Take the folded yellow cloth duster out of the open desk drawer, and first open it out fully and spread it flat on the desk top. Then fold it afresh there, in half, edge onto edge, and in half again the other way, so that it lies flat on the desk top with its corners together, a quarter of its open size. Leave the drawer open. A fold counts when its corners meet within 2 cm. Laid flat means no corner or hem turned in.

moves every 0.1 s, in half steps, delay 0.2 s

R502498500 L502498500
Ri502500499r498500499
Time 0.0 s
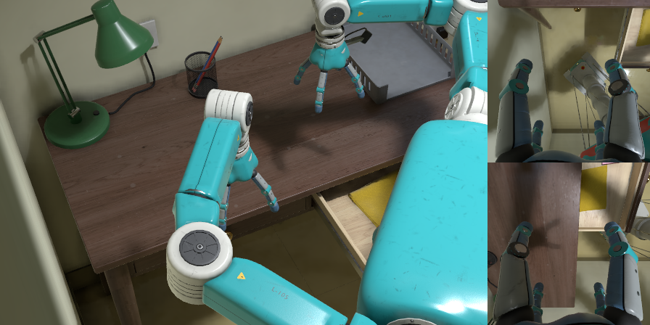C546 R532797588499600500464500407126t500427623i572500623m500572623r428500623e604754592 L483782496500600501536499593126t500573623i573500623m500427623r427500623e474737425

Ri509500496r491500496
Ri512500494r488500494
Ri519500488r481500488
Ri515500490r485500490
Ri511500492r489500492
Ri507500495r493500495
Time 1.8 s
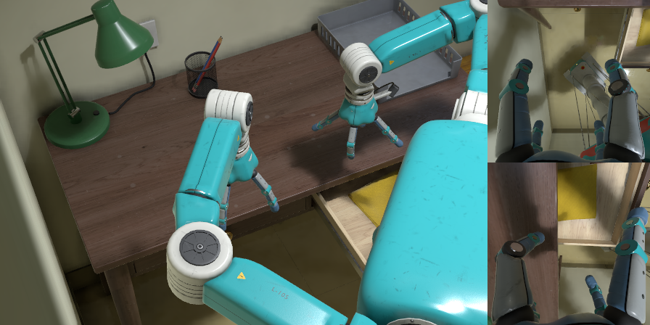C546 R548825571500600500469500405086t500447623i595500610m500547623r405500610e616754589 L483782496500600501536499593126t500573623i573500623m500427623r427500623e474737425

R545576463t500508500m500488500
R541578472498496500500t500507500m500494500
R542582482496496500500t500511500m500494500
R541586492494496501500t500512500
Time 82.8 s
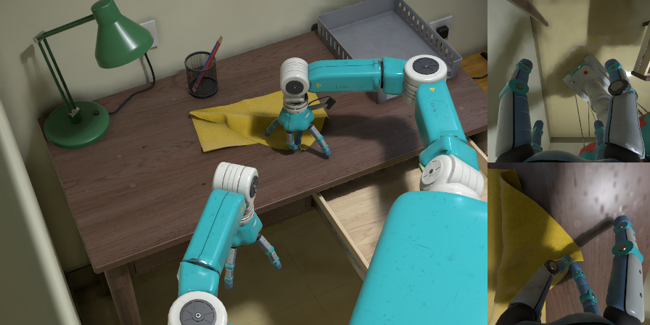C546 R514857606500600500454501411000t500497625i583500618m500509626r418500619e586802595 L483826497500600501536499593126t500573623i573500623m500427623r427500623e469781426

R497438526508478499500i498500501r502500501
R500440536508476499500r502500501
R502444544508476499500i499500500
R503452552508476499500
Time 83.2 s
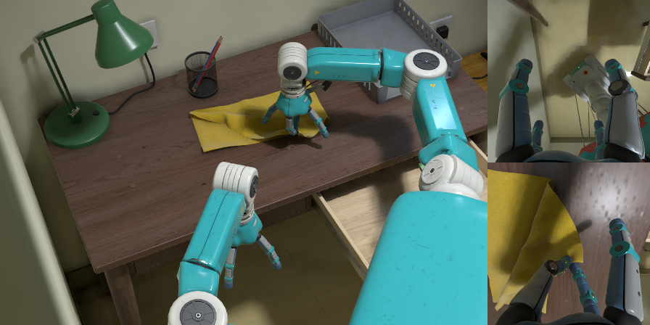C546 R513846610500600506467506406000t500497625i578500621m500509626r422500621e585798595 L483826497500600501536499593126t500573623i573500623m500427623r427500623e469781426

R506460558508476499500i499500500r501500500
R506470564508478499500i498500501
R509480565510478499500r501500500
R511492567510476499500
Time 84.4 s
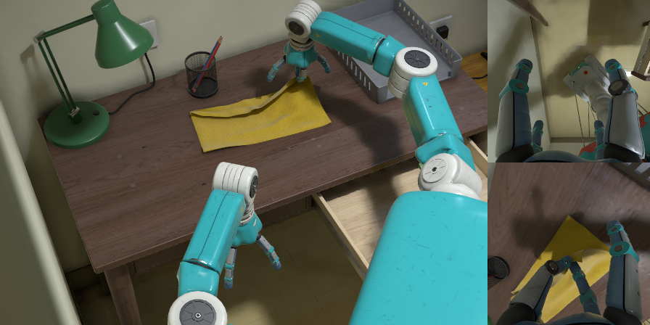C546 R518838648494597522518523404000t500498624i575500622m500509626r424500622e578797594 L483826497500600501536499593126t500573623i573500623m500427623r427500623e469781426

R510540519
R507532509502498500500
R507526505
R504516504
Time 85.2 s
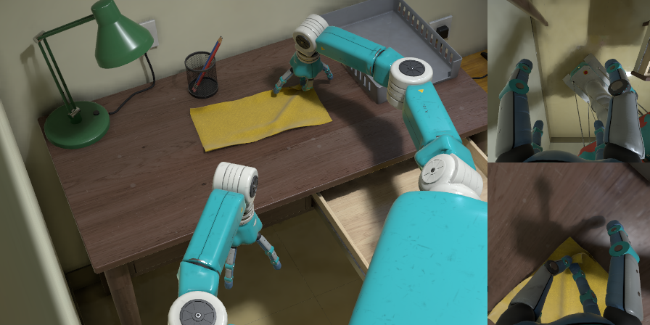C546 R521855659491596526530528409000t500498624i575500622m500509626r424500622e578803594 L483826497500600501536499593126t500573623i573500623m500427623r427500623e469781426

hold
hold
hold
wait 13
R500500502t500512493
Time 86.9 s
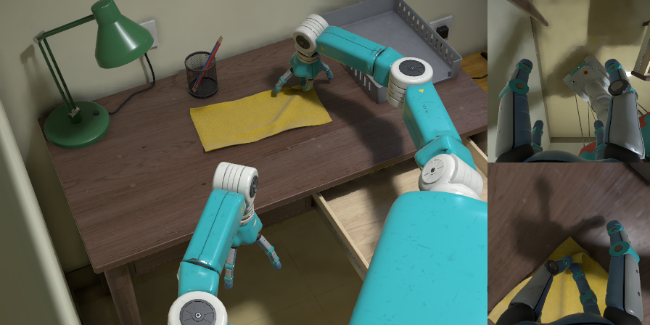C546 R521855659491596526530528409000t500498624i575500622m500509626r424500622e578803594 L483826497500600501536499593126t500573623i573500623m500427623r427500623e469781426

R498504504t500505495i506500497m500487492r495500498
R499500506t500493498i514500492m500500496r488500494
R501496506t500487498i515500491m500509497r484500491
R501492506t500485499i511500493m500511498
R501488506t500488500i510500492r492500494
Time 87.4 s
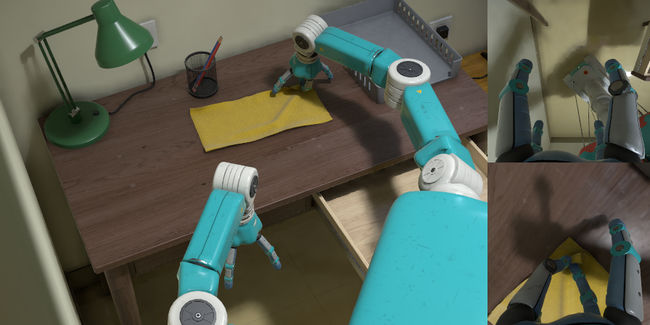C546 R521855659491596526530528409000t500497624i578500621m500508625r422500621e576804594 L483826497500600501536499593126t500573623i573500623m500427623r427500623e469781426

R500482504t500495501i507500494m500506501r494500495
R498478504m500502501r495500496
R499474506i503500498
R499470506
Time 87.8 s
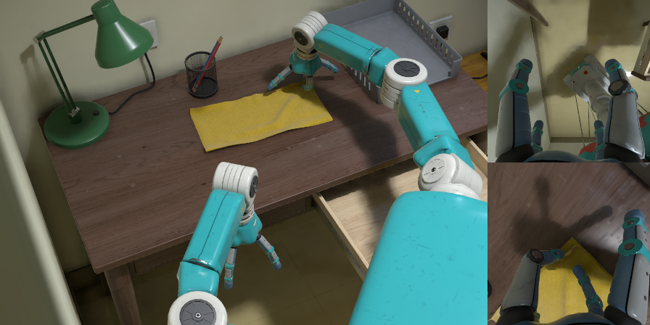C546 R520853661491596526530528409024t500481623i593500611m500518623r407500612e575803594 L483826497500600501536499593126t500573623i573500623m500427623r427500623e469781426

R501462506
R500456504
R502454500
R504456496
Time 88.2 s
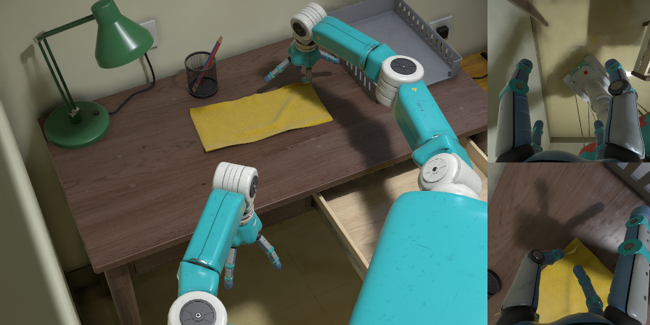C546 R520847662491596526530528409024t500481623i597500608m500519623r404500609e572800593 L483826497500600501536499593126t500573623i573500623m500427623r427500623e469781426

R504472496
R502488498
hold
hold
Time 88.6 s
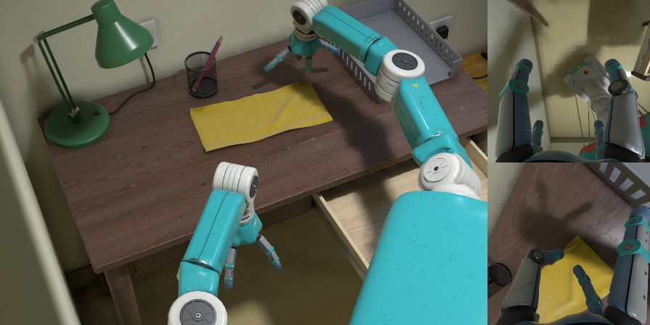C546 R520839662491596526530528409024t500481623i596500608m500519623r404500609e572797593 L483826497500600501536499593126t500573623i573500623m500427623r427500623e469781426

R508518497510506503500
R513538493521512506500
R515546490523514506500
R509542493519512506500
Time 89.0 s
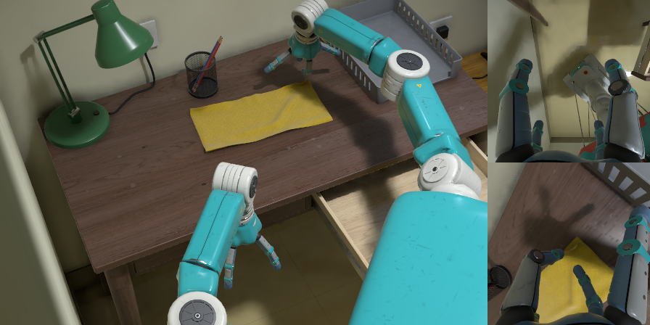C546 R521842662491594532527533409024t500481623i596500608m500519623r404500609e575797594 L483826497500600501536499593126t500573623i573500623m500427623r427500623e469781426

R504538500510506503500
R503532506
R499526506
R499520506
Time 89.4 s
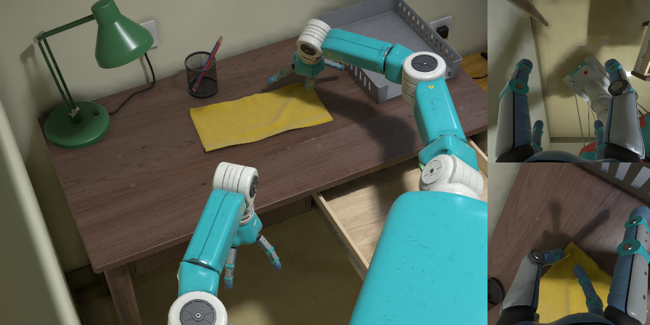C546 R522851661491590543519544412024t500481623i596500608m500519623r404500609e585800595 L483826497500600501536499593126t500573623i573500623m500427623r427500623e469781426

R499510512
R498502520
R494500523
R496500520
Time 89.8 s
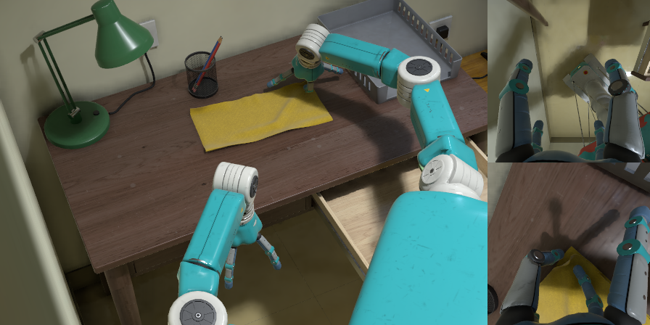C546 R522856664491590542520543412024t500481623i596500608m500519623r404500609e583803594 L483826497500600501536499593126t500573623i573500623m500427623r427500623e469781426

R498500520
R498500518
R499504510
R502508504
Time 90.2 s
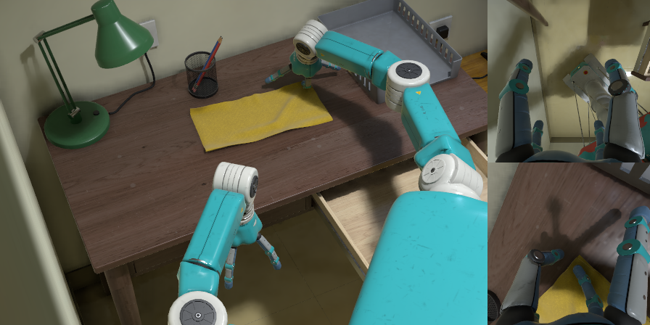C546 R521856669491590542520543412024t500481623i596500608m500519623r404500609e577805594 L483826497500600501536499593126t500573623i573500623m500427623r427500623e469781426

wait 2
Rm500503501
hold
Rm500504502
hold
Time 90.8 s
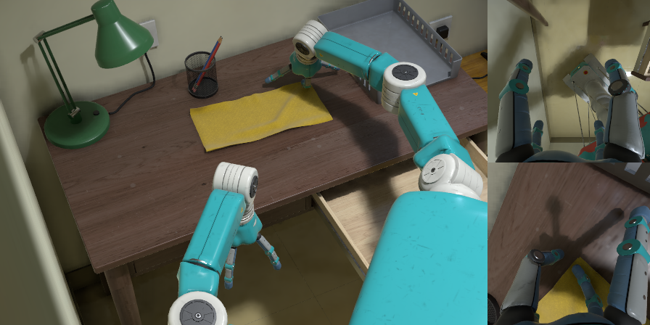C546 R521857670491590543520544412022t500481623i596500608m500516622r404500609e575806593 L483826497500600501536499593126t500573623i573500623m500427623r427500623e469781426

Rm500505502
hold
R502498500
R502484500m500506502
R500466498
R493446487m500502501
R483442472m500498500
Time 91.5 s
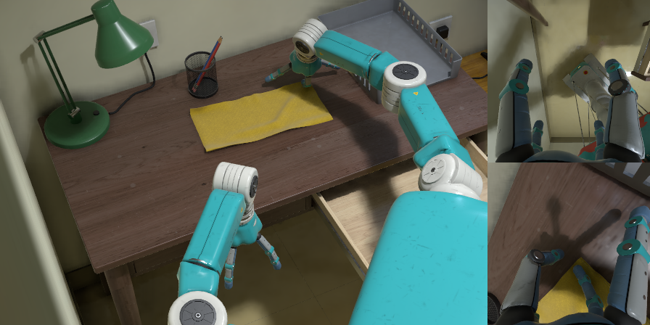C546 R521855670491590543520543412025t500481623i596500608m500520624r404500609e575805594 L483826497500600501536499593126t500573623i573500623m500427623r427500623e469781426

R469460447496494500500m500497499
R454482426492488499500
R447492417492488497500
R445494415492488497500
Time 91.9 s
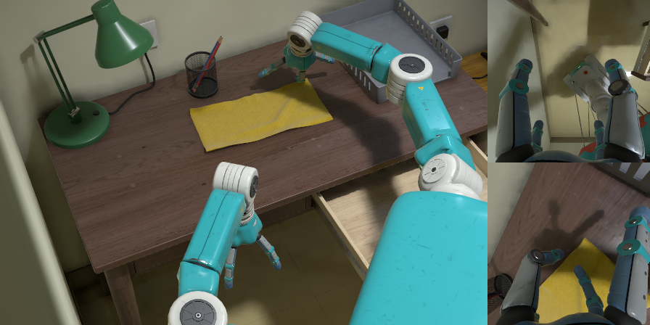C546 R515846661490591541522542412025t500481623i596500608m500520624r404500609e577800594 L483826497500600501536499593126t500573623i573500623m500427623r427500623e469781426

R445494413492488497500
R447494415492490499500
R447494415492490499500
R447496417492490499500
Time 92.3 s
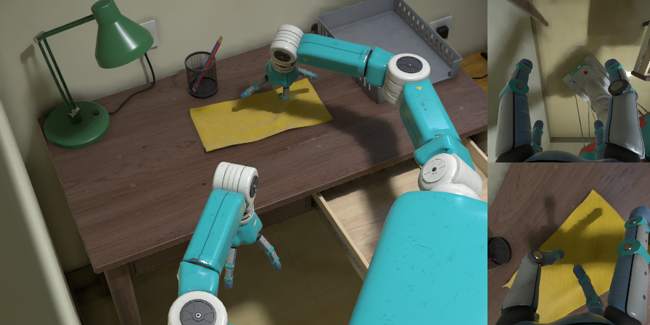C546 R503845642488593534531536412024t500481623i596500608m500519623r404500609e576800594 L483826497500600501536499593126t500573623i573500623m500427623r427500623e469781426

R459508436494492499500
R474522456496494498500
R488530479
R497530494
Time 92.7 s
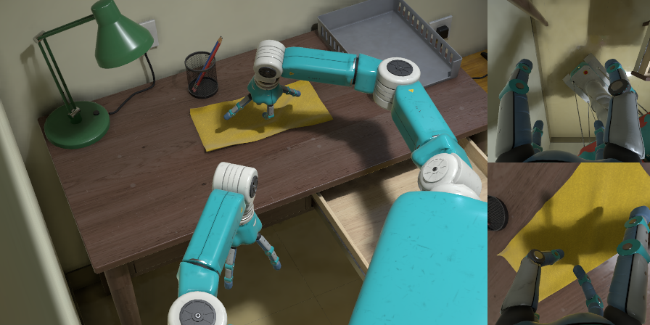C546 R493847626488595529537532413024t500481623i596500608m500519623r404500609e570802593 L483826497500600501536499593126t500573623i573500623m500427623r427500623e469781426

R502518500
hold
hold
hold
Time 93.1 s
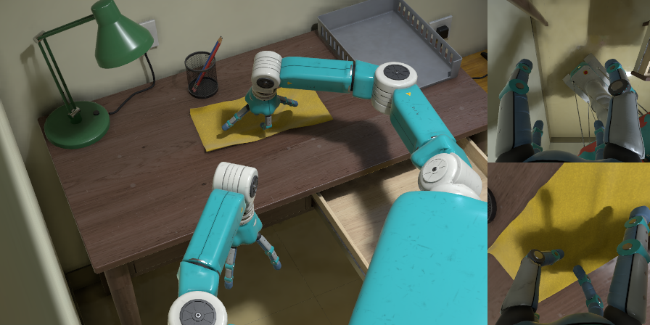C546 R492853624488595528538531413024t500481623i596500608m500519623r404500609e569805593 L483826497500600501536499593126t500573623i573500623m500427623r427500623e469781426

R504508500
R506520497
R504522498
R502516498
R502508498
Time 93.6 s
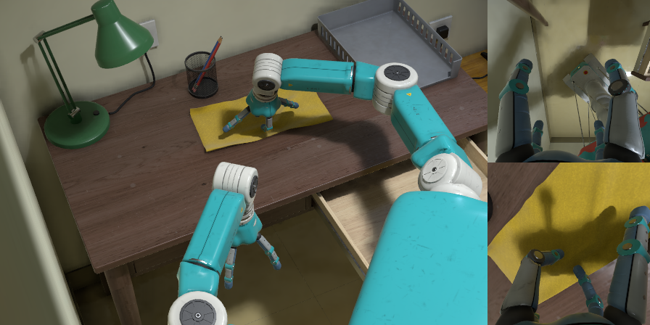C546 R492855624487595528538531413024t500481623i596500608m500519623r404500609e570805593 L483826497500600501536499593126t500573623i573500623m500427623r427500623e469781426

R504504496
R509502487
R512500479
R517498470m500503501
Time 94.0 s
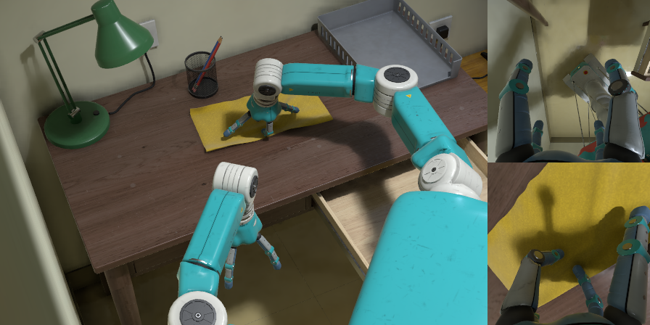C546 R493858624487595528538531413023t500481623i596500608m500517623r404500609e570807593 L483826497500600501536499593126t500573623i573500623m500427623r427500623e469781426

R520498462m500504502
R524498455
R523498453m500505502
R523498453
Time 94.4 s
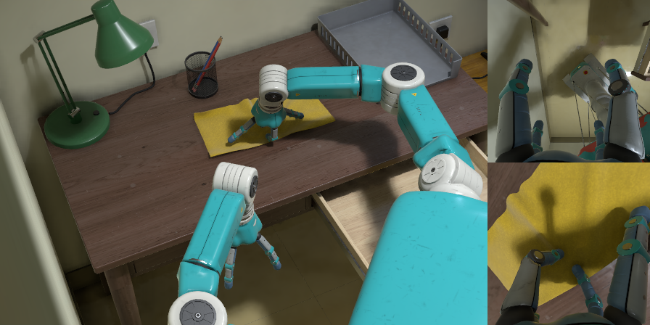C546 R496858618487595528538531413021t500481623i596500608m500516622r404500609e575806593 L483826497500600501536499593126t500573623i573500623m500427623r427500623e469781426

R523498453m500506502
R523498453
R524498455
R524498455m500506503
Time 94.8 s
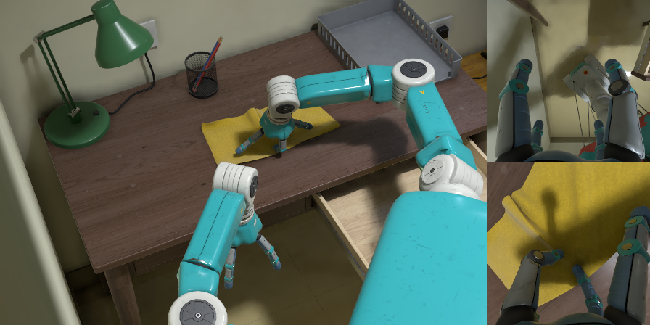C546 R501858607487595528538531413022t500481623i596500608m500517622r404500609e580804594 L483826497500600501536499593126t500573623i573500623m500427623r427500623e469781426

R522498458
R517498466m500506503
R514500475m500507502
R509500487
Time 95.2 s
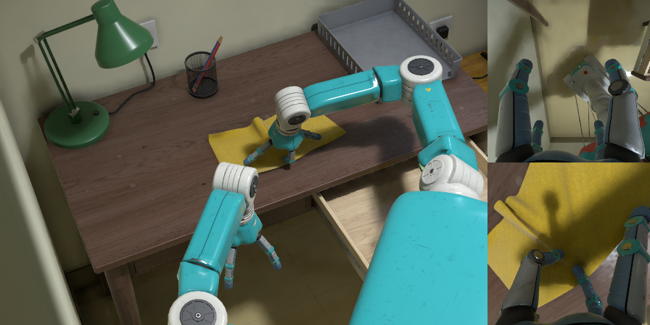C546 R505858599487595528538531413023t500481623i596500608m500518623r404500609e584802595 L483826497500600501536499593126t500573623i573500623m500427623r427500623e469781426

R504500496
hold
Rm500507502
R500496500
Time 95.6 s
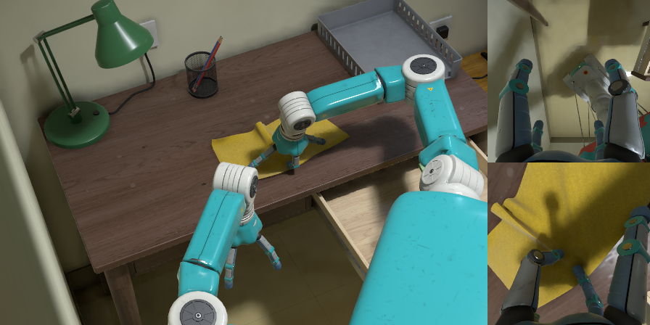C546 R508858594487595528538531413023t500481623i596500608m500518623r404500609e585802595 L483826497500600501536499593126t500573623i573500623m500427623r427500623e469781426

R500480500
R498462500
R484446504500498500500m500500501
R469442509502494502500m500496499
R447460515504486504500
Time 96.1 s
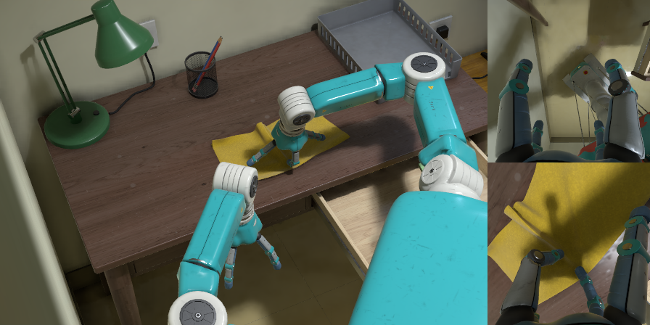C546 R507853594488595528538531413029t500481623i596500608m500524625r404500609e585800595 L483826497500600501536499593126t500573623i573500623m500427623r427500623e469781426

R432480519506478503500m500496499
R422490520506474503500m500498499
R416490522507474505500
R416490522507476505500
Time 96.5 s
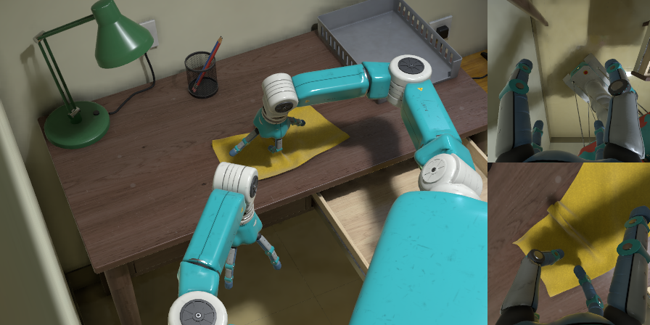C546 R494846598482594529548534419025t500481623i596500608m500520624r404500609e577801594 L483826497500600501536499593126t500573623i573500623m500427623r427500623e469781426

R418492522507476505500
R426504523504480504500
R436518524504486504500
R452530523
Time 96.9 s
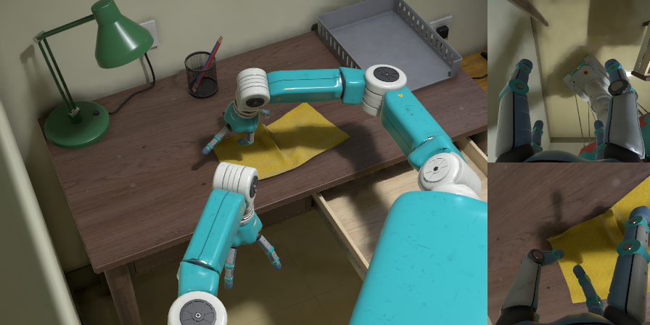C546 R478845602475592529560538430024t500481623i596500608m500519623r404500609e563804591 L483826497500600501536499593126t500573623i573500623m500427623r427500623e469781426

R468536519
R480530516
R487522511
R487516513
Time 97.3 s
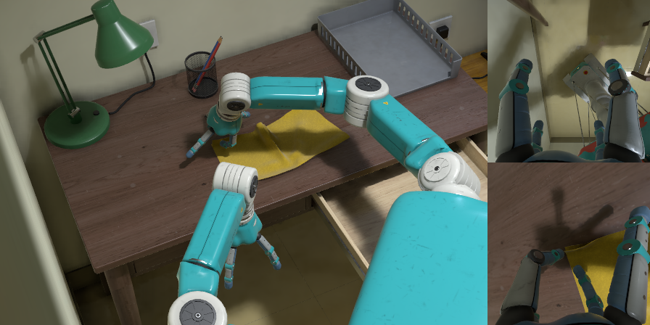C546 R465852608472592529564540434024t500481623i596500608m500519623r404500609e553808587 L483826497500600501536499593126t500573623i573500623m500427623r427500623e469781426

R488512517
R487508515
R491506513
R495506507
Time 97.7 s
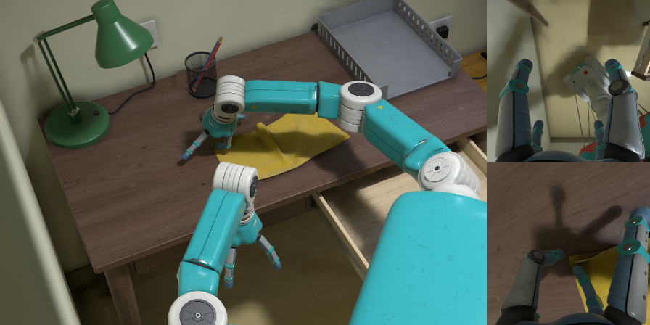C546 R462856611472591529564540434024t500481623i596500608m500519623r404500609e549810585 L483826497500600501536499593126t500573623i573500623m500427623r427500623e469781426

R498504504
R502502502
R502502500
hold
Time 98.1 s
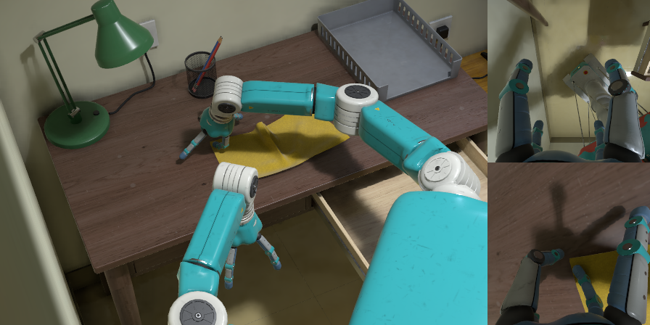C546 R461857613472591529563541434023t500481623i596500608m500517622r404500609e547811583 L483826497500600501536499593126t500573623i573500623m500427623r427500623e469781426

hold
R497500492m500503502
R494500484
R490500477m500504503
R487500471500498500500
R487500467m500506503
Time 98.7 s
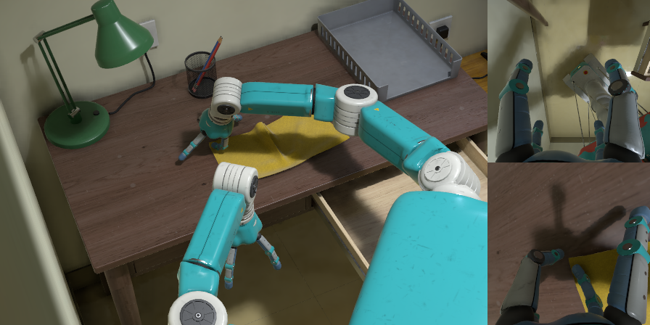C546 R460857611472591529563541434021t500481623i596500608m500516622r404500609e547811583 L483826497500600501536499593126t500573623i573500623m500427623r427500623e469781426

R486500465m500507502
R486500463m500508502
R488500463m500508502
R491500467m500508503
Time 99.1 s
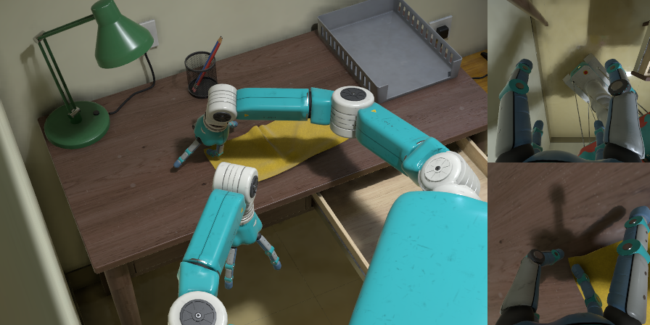C546 R458857606471591529564541435021t500481623i596500608m500515623r404500609e545811582 L483826497500600501536499593126t500573623i573500623m500427623r427500623e469781426

R493500473m500508503
R496500480m500508503
R499500486m500508503
Rm500509503
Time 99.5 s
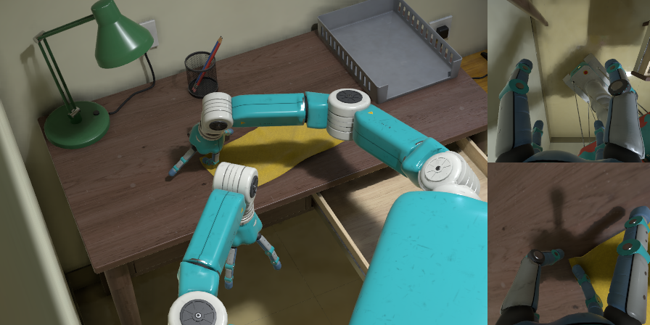C546 R455857599471591529564541435022t500481623i596500608m500517623r404500609e543812580 L483826497500600501536499593126t500573623i573500623m500427623r427500623e469781426

hold
hold
R502484498
R502466496
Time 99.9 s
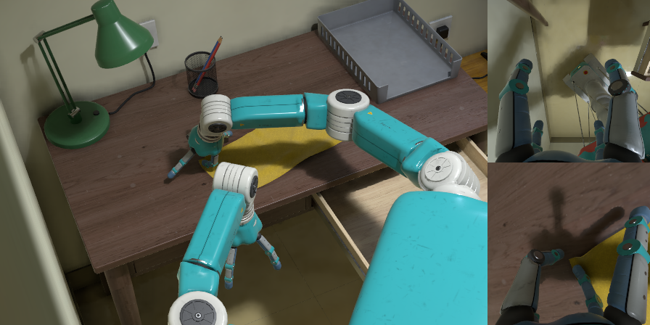C546 R455857597471591529564541435023t500481623i596500608m500518623r404500609e542812580 L483826497500600501536499593126t500573623i573500623m500427623r427500623e469781426

R505450491498504500500m500505501
R511444487498508500500m500496499
R511462489496518500500m500494498
R507482493492528501500m500494498
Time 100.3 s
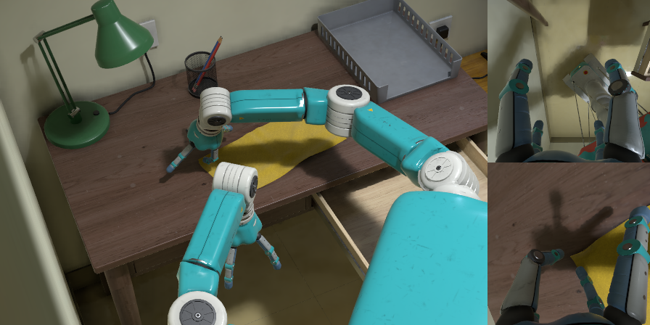C546 R455850596472592529563540433031t500481623i596500608m500525625r404500609e542809581 L483826497500600501536499593126t500573623i573500623m500427623r427500623e469781426

R503494494490532501500
R505494493490534501500
R507494493492534501500
R505494493492534501500
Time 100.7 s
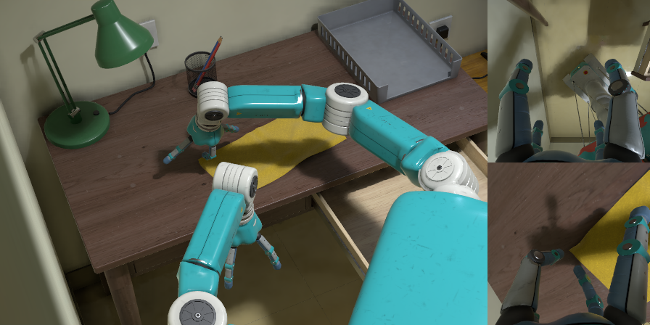C546 R457846594478593528547536419025t500481623i596500608m500520623r404500609e541807580 L483826497500600501536499593126t500573623i573500623m500427623r427500623e469781426

R505494491492534501500
R507494491490534501500
R507496491490532501500
R509496491492532501500
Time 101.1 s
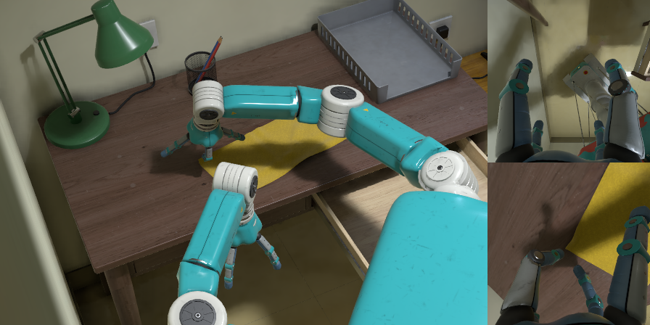C546 R458846592484595527524530408025t500481623i596500608m500519623r404500609e538806578 L483826497500600501536499593126t500573623i573500623m500427623r427500623e469781426

R509496489492534501500
R509496489490534501500
R509496491490532501500
R509494491492532501500
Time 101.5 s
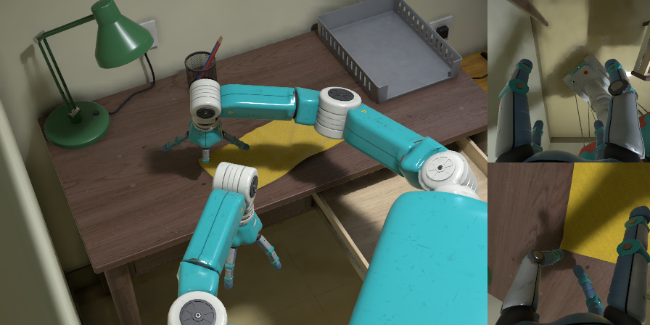C546 R460846590490597523500524403025t500481623i596500608m500519623r404500609e537807577 L483826497500600501536499593126t500573623i573500623m500427623r427500623e469781426

R509494489492534501500
R509496489490534501500
R509496491490532501500
R509496491492532501500
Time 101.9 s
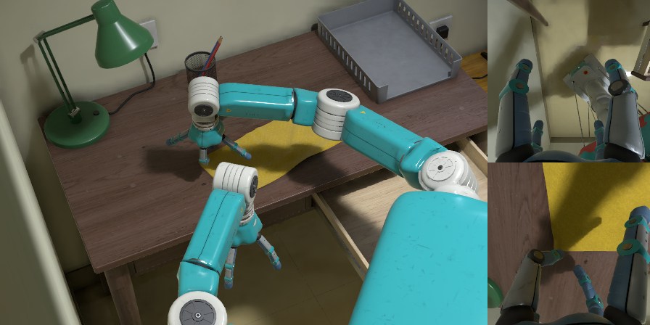C546 R461845588494598519478518404025t500481623i596500608m500519623r404500609e536807576 L483826497500600501536499593126t500573623i573500623m500427623r427500623e469781426

R509496491492534501500
R507496491490534501500
R507496493490532501500
R507496493492532501500
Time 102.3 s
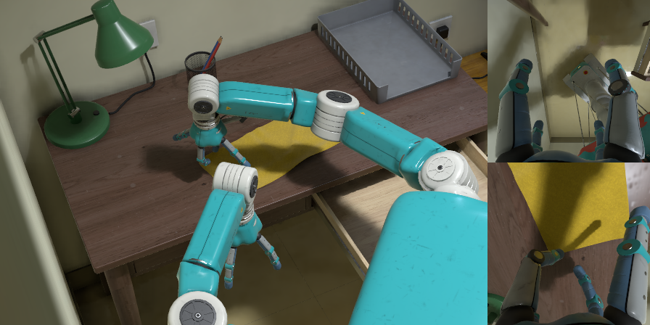C546 R463845586498599512451510413025t500481623i596500608m500519623r404500609e535807575 L483826497500600501536499593126t500573623i573500623m500427623r427500623e469781426

R505498493492532501500
R505498493490534501500
R506498495490534501500
R508502495492532501500
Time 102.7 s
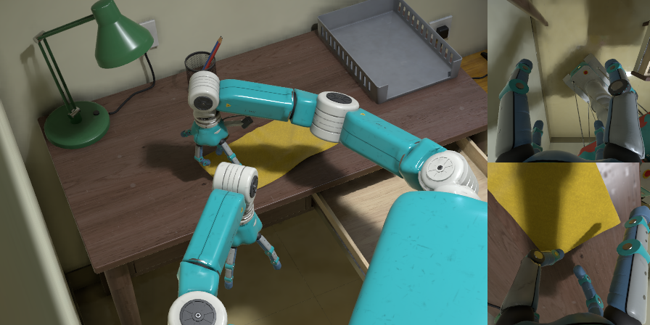C546 R464845585500600505431504428025t500481623i596500608m500519623r404500609e535808575 L483826497500600501536499593126t500573623i573500623m500427623r427500623e469781426

R509520489494520501500
R511536487
R509540493
R504530498
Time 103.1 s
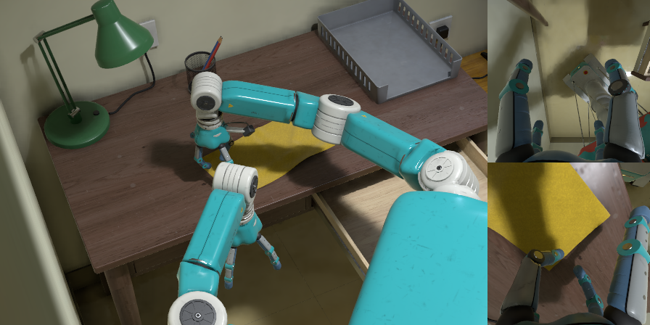C546 R466849583500600500419500442025t500481623i596500608m500519623r404500609e536810575 L483826497500600501536499593126t500573623i573500623m500427623r427500623e469781426

R502516498
hold
hold
hold
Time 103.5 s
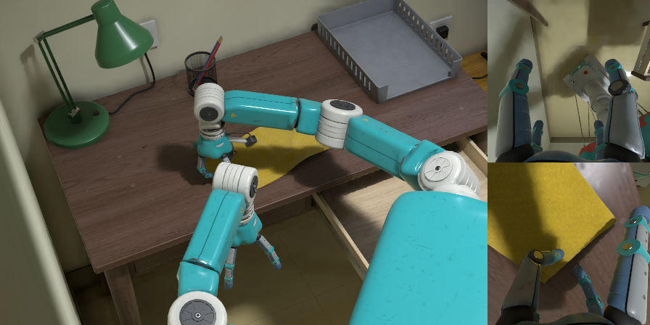C546 R466855582500600500419500442025t500481623i596500608m500519623r404500609e538814576 L483826497500600501536499593126t500573623i573500623m500427623r427500623e469781426

R500498500
R500502500500498500500
R502504500502496500500
R502504502
R502504502500498500500
R502506500
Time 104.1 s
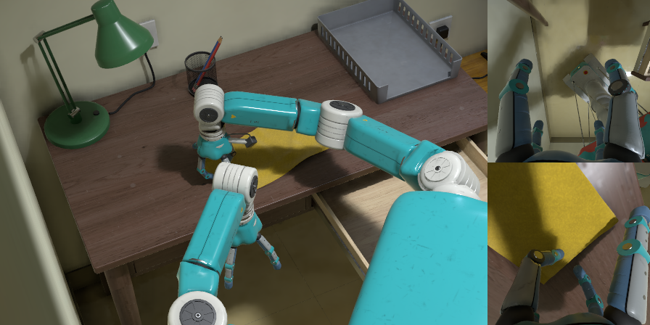C546 R466856582500600500420500440025t500481623i596500608m500519623r404500609e538815576 L483826497500600501536499593126t500573623i573500623m500427623r427500623e469781426

R502506498500498500500
R502504500
R500504500
R500506500
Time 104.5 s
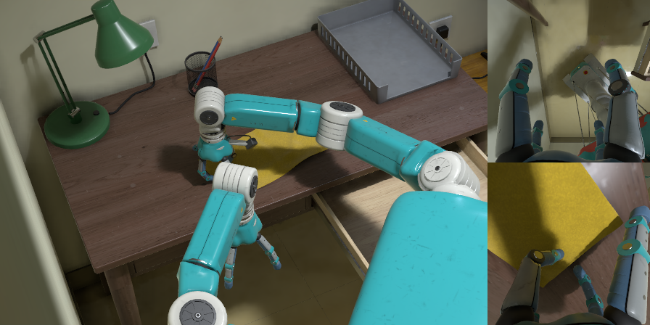C546 R466857583500600500420500439025t500481623i596500608m500519623r404500609e538815576 L483826497500600501536499593126t500573623i573500623m500427623r427500623e469781426

R502506498
R502506500
R502496500
Rt500499500
